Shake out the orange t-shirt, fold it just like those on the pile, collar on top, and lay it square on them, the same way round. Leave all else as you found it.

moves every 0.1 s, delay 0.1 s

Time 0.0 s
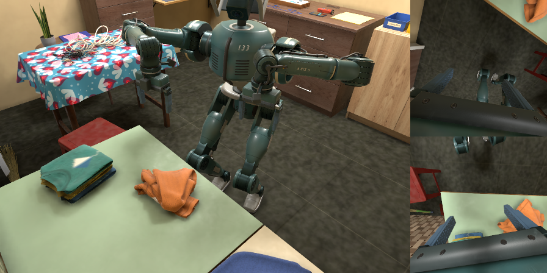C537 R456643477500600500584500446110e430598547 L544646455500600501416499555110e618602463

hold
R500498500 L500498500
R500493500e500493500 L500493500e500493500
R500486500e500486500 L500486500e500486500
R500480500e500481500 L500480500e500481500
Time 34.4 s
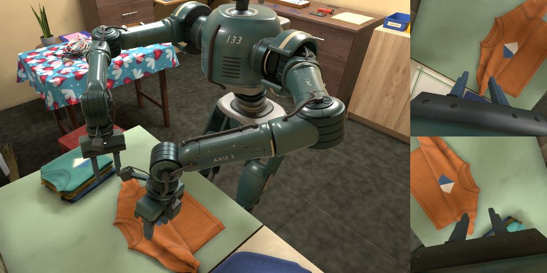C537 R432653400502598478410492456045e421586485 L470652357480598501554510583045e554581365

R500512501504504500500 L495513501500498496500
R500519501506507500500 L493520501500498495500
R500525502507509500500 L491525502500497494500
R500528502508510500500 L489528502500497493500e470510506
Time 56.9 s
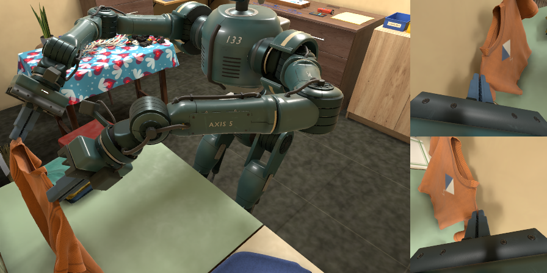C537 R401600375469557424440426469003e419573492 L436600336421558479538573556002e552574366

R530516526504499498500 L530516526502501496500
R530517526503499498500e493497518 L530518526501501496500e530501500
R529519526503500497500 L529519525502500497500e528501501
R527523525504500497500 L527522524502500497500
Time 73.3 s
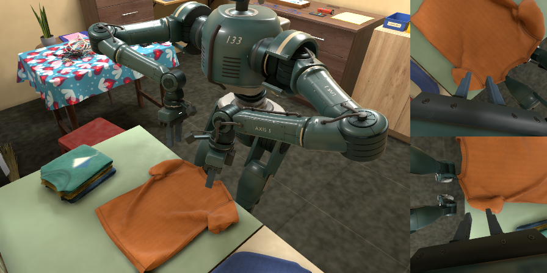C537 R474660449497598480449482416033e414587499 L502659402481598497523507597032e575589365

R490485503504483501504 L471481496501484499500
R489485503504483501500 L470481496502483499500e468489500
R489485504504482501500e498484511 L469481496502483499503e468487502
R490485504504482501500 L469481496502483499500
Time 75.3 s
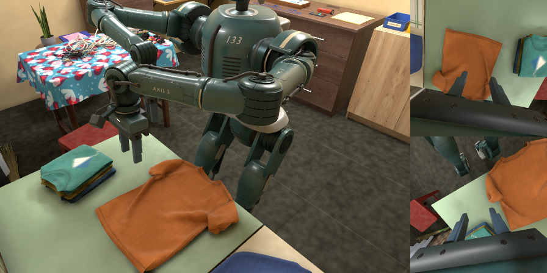C537 R457638455500600500545500410048e412571514 L452630397494600494434500575049e526575375

hold
hold
hold
R501503499500499500500 L497504501
R502506498500498500500 L493509501
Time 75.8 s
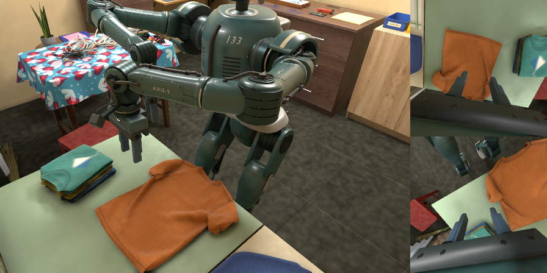C537 R457638455500600500545500410051e412571514 L452630397494600494434500575049e526575375

R502511497500497500500e501502494 L487516502
R503516495500496500500 L482522502500500500497
R504520494500494500500 L478529503
R505523493500493500497 L474533504
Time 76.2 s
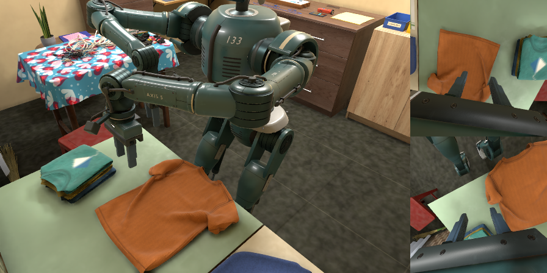C537 R458642453500600500548500413051e412573511 L447636398494600494434500575048e521578377

R505526492500493500500 L472536504500500500500
R505528492500493500500 L471538504
R505529493500493500500 L472540504e475521523
R505530493499493500500 L474539504500500500500e477520525
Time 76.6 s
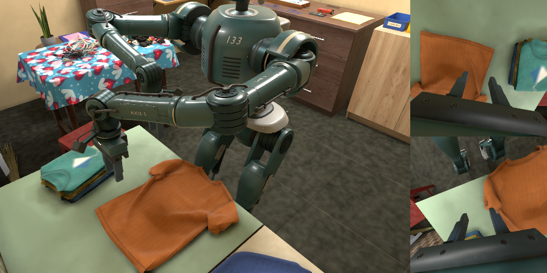C537 R460653450500600501557501418048e413579505 L435652399495600495434500575046e510588384

R504530493499494500500 L476538504
R503529495500495500500 L480536503501499500497
R503525496500497500500 L485530502
R502524497500498500500 L490527501500500501500
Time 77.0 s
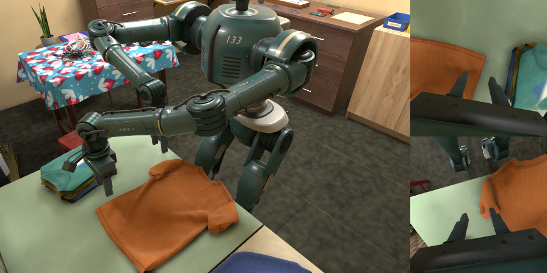C537 R462666447500600500565500424048e414586499 L425668401495600495433500575043e500597396

R501524499 L495524501
R500524500 L499522500
R500523500 L500519500
R500522500 L500517499
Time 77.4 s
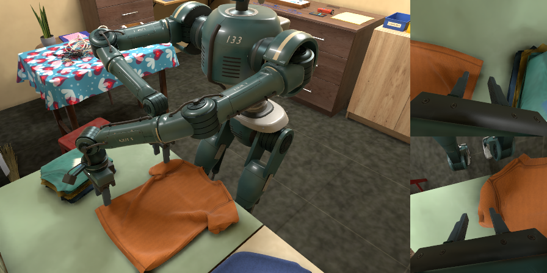C537 R463677447500600500566500425048e415593497 L422679402495600495434500575043e498604402

R500517500 L499514500
R500512500e501504498 L499509500
R500506500 L500504500
R500503501
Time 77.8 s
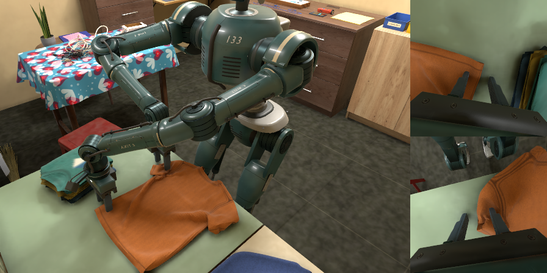C537 R463684446500600500566500425048e416597496 L422685402494600495433500575043e497608405

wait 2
L500501500
R500503501501500500484 L500502500500500500486
hold
L500502500
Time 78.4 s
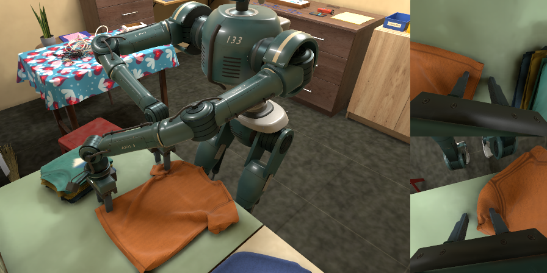C537 R463684446500600499566499425043e416597496 L422685402494600495434500575039e497608405

hold
R499503502501500500484 L500502500500500500485
hold
hold
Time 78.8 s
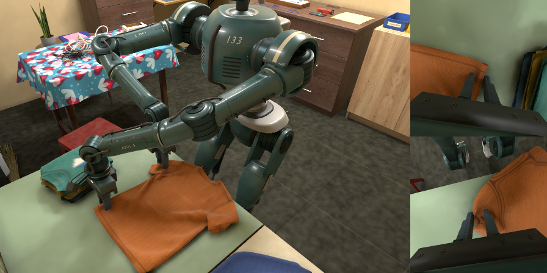C537 R463684446500600499566499425019e416597496 L422685401494600495433500575016e497608405

L499502501
R499503501501500500492 L499502501501500500492
R499503501501500500492 L499502501501500500492
hold
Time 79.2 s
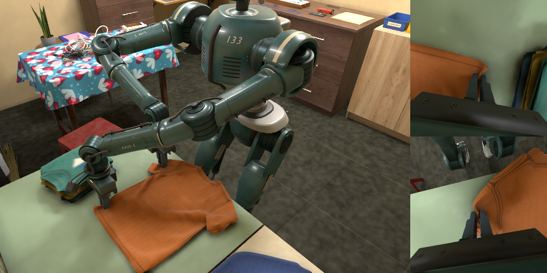C537 R463684446500600499567499425008e416597496 L422685401494600495433500575004e497608405

L500502501500500500495
hold
hold
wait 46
R500498501501500501500 L500498500501500500500
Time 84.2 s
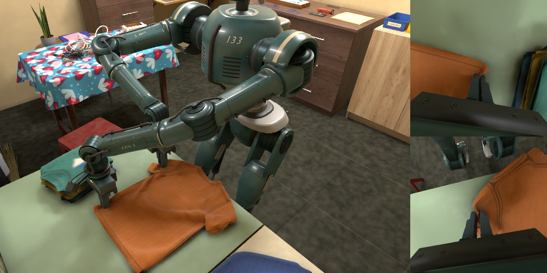C537 R463684446500600499567499425008e416597496 L422685401494600495433500575002e497608405

R502492499 L501494499502500501500
R504484496502500501495 L502489497503500503500
R506477493502500502500 L503486495504500504500e512489478
R508477492502500502500 L504486494504500504500
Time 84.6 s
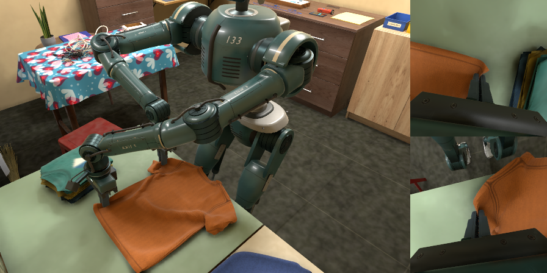C537 R464679445499600501566502425003e416595495 L423682401492600498434496575002e499607401

R509480492503501502500 L504487494505501504500
R509485490503501502500 L505490494506501505500
R510488488503500503500 L506493492507500506500
R513491486504500504500 L508495491508500507500
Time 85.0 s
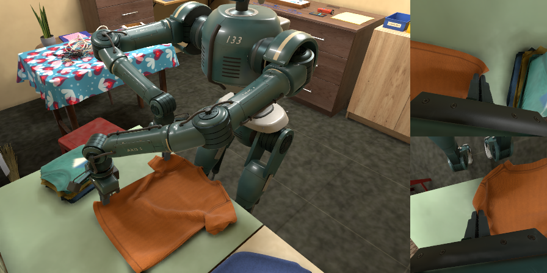C537 R468671441495600505566507425003e419590489 L425677398485599506435486574002e505604392

R515493485504500504500 L509495490508501507500
R515494484504500504500 L509496489509501508500
R514496485504500503500 L508498490509500508500
R514500485505500503500 L508500491509500507500
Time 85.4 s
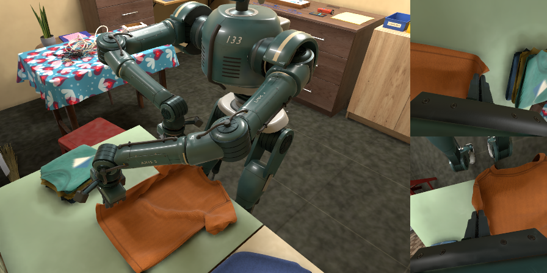C537 R474668435489599512565516426003e427589478 L428675393474595518438469572002e515605383

R513504485504500504500 L507502492508501507500
R513507485504500504500 L507504492508501508500
R512509486504500504500 L507505492508500507500
R512510487504500504500 L507506493508500507500
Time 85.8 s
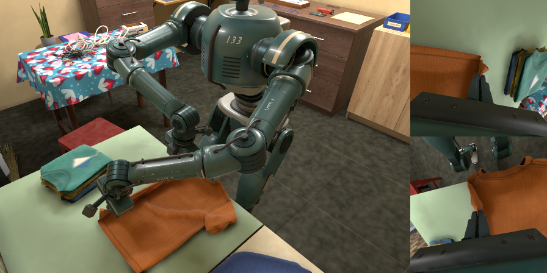C537 R480670428484597518564524427003e436591469 L431675390464589529442454568002e523610378

R510510489503500503500 L506507494507500506500
R508512490503499503500 L504507495506501505500
R507513491 L504508495505501505500
R507514493502500502500 L504508496505500505500
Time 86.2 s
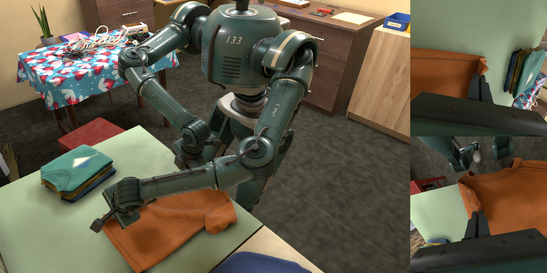C537 R484675423479595523563531429003e445595462 L434678387457582538447443563002e529615377

R505514494 L503508497505500504500
R504512495501500501500 L502506497504500503500
R503508496501500501500 L501505498502500502500
R502504499
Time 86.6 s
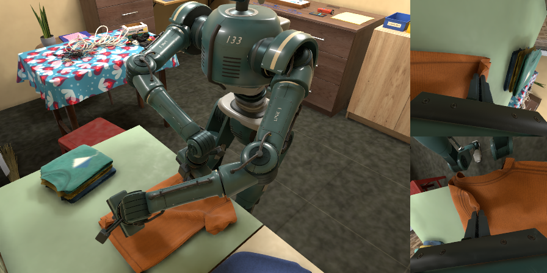C537 R486680421478594525562534430003e451599459 L435681386453577543451436559002e532619378

L501501500500500501500
hold
hold
R500502499
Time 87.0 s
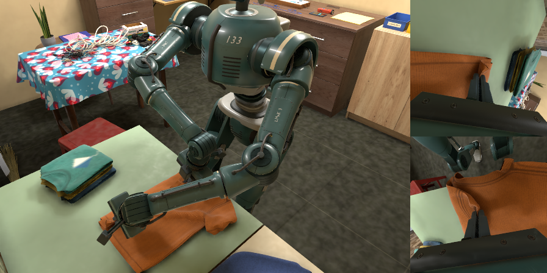C537 R486681421477594526562534430003e453600458 L435682386452576543451436559002e532620378

R500503499 L500501500
R500504500
R500503500500500500512 L500501500500500500510
R501501499 L501499499
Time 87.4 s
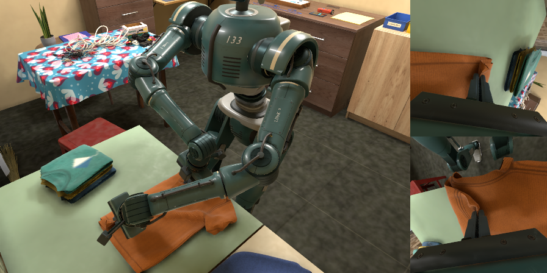C537 R486682421477594526562534430003e453600458 L435682386452576543451436559004e532620378

R501499499500500500523e501504500 L502498498500500500515e501495497
R501498499 L502497497
L502497498
R500499500
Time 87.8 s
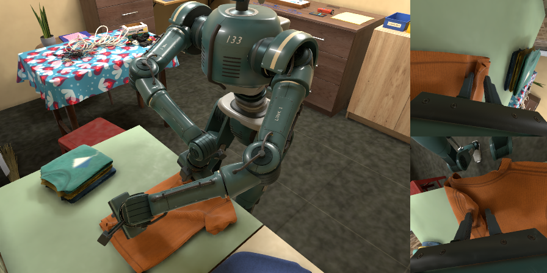C537 R487682420477594526562534430030e453601459 L436681385452576543451436559024e533619377

hold
hold
hold
R501495499 L501496499500500499500
R501490498499500499500 L503492497499500498500
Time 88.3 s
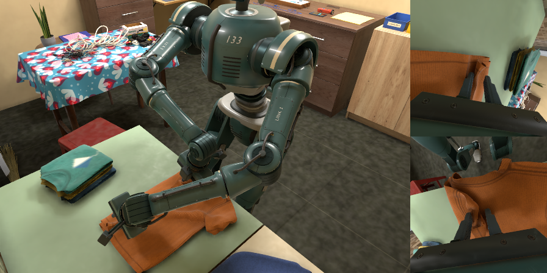C537 R487682420477594526562534430030e453601458 L436681385452576543451436559024e533618377

R503485498497500498500 L505487495497500497500
R503481497496500497500 L506485494495500496500
R503479496497500497500 L506483495495500496500
R503480497497500497503 L506483495495499495503
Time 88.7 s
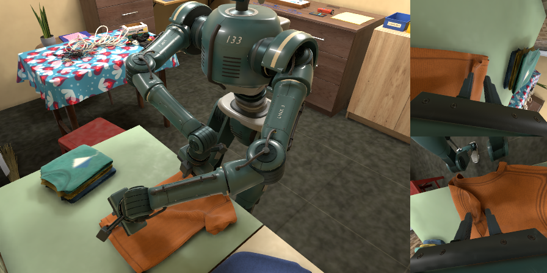C537 R488675419480595522563530429030e451597459 L438676383455580540449440562024e535614374

R503482497497500496500 L506483496494499494500
R503484497496500496505 L506484498493500494500
R502485498496500496500 L507483499492500493503
R503485498496500496500 L508483500491499491505
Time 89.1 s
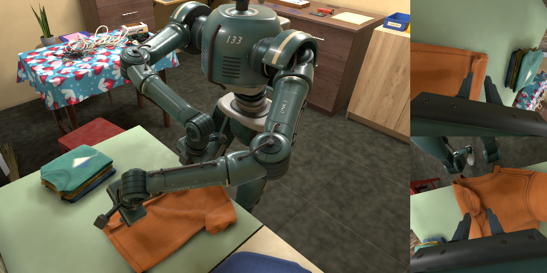C537 R489667418485597517565523427036e447593461 L441668381462587532444450566027e535608372

R503485497495500496500 L509482501490499491500
R503485498495500496505 L509482502490500490503e493477499
R502485498495500496500 L510482501489500490500e491477500
R503486498495500496500 L510482501489499490503e491478501
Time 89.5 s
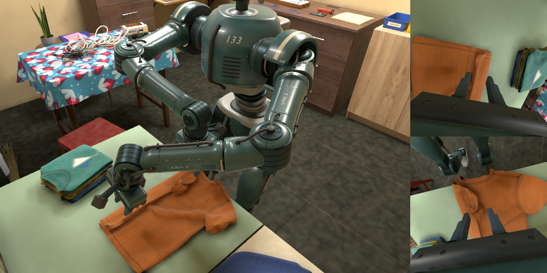C537 R490661417491599510566514426041e443590463 L444661382474595519438468572035e534599370

R503488498496500496500 L510484502490499491500
R503489498497500496505 L509485502491500491503
R502491498497500497500 L507487502492500492500
R501493499497500498500 L506489502493500494503
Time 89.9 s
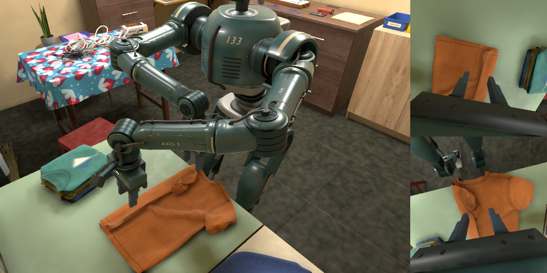C537 R491655416497600504566505425046e440588466 L449654382487599503434489574041e530590371

R501495499498500498500 L505492501495500495500
R501496499498500498500 L503495500497500497500
R500498500499500499500
R500500500500500500503
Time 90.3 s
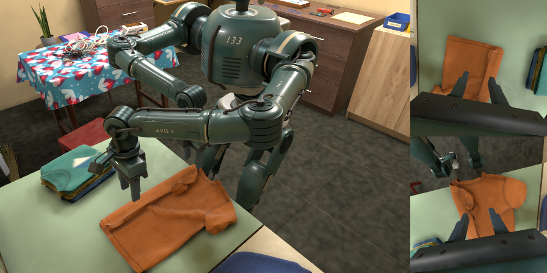C537 R492653416500600500566500425046e438587467 L451650383494600496434499575044e528587372

hold
hold
hold
hold
R496503502500500500492
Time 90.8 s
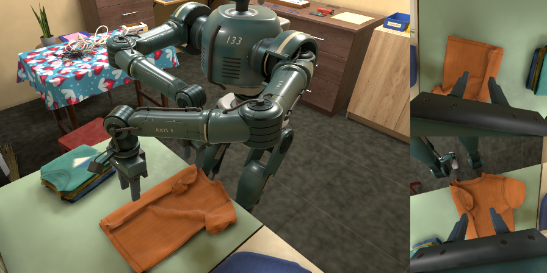C537 R492653416500600500566500425049e438587467 L451650383494600495434500575044e528587372

R491506505500500500485
R485511509
R481515511500500500487
R478519513
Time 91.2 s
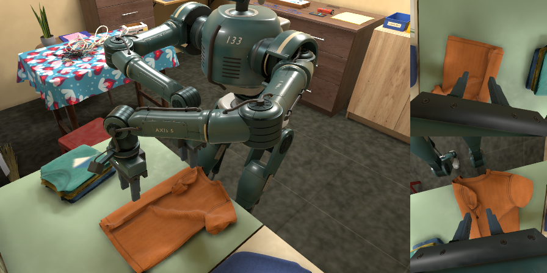C537 R487656418500600500566500425029e435588469 L451650383494600495434500575044e528587372

R476521514500500500493
R476523513
R479524512500500500493
R484523509
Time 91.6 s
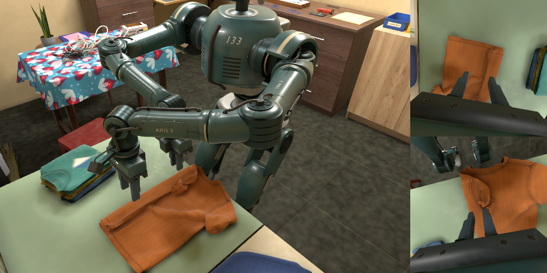C537 R477666424500600500566500425015e428592477 L451650383494600495434500575044e528587372

R489522506
R493523503
R498523500
R500521500
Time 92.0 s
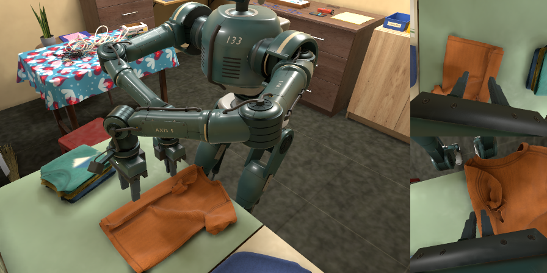C537 R473676426500600500566500425012e425597480 L451650383494600495434500575044e528587372

R500516499
R502509496501500501500
R505504493
R509501488502500502500
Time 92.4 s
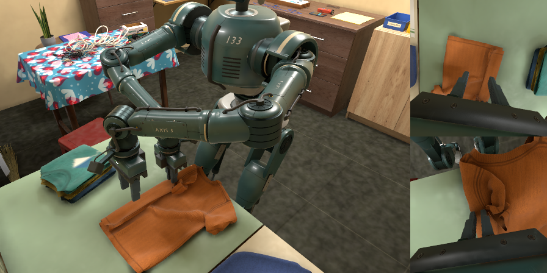C537 R474681425499600501566501425012e427601479 L451650383494600495434500575044e528587372

R512500485502500502500
R514500483502500502500
R514501483
R513501484
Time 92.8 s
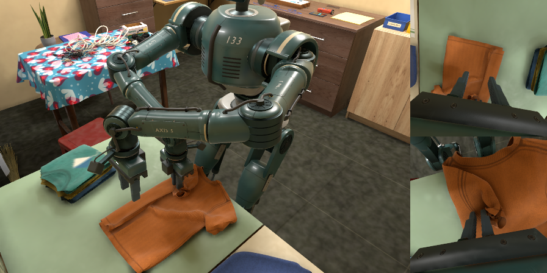C537 R479682418497600504566505425012e434602472 L451650383494600495434500575044e528587372

R512501485
R512501485
R512501485
R512501486
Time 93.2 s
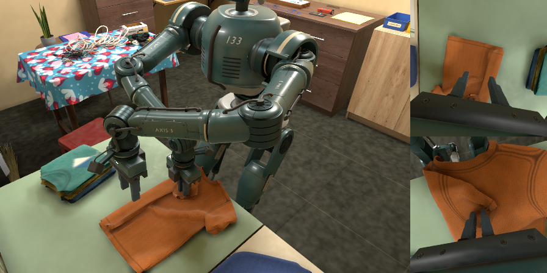C537 R484682412497600504566505425012e441604466 L451650383494600495434500575044e528587372

R511501487
R509501489
R508500491
R507495493499500499500
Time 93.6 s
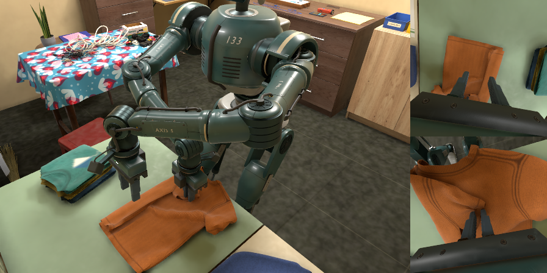C537 R488683407496600504566505425012e447605463 L451650383494600495434500575044e528587372

R507489495498500498500
R507483497497500498500
R506479500497500498509
R505475503
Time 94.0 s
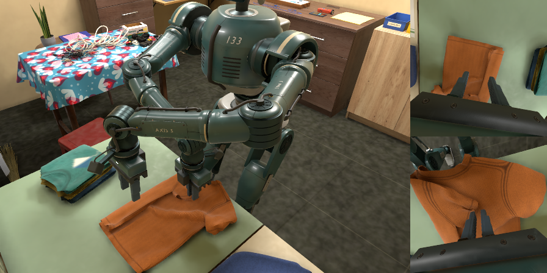C537 R492677405499600501566501425012e448603462 L451650383494600495434500575044e528587372

R504473506500500500514
R505470508500500500500
R505468510500500500510
R504468511
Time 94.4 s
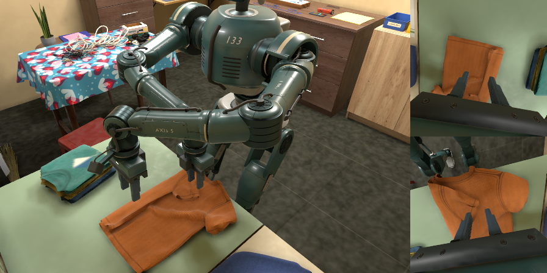C537 R494665408500600500566500425034e445597462 L451650383494600495434500575044e528587372

R504471510501500500509
R503479508
R502486505
R500493503
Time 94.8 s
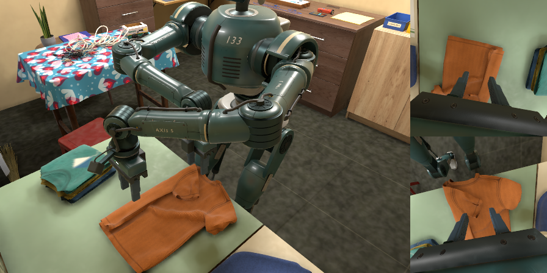C537 R495654412499600500566501425048e442590464 L451650383494600495434500575044e528587372

R500497501
hold
hold
B500502500
B500507500
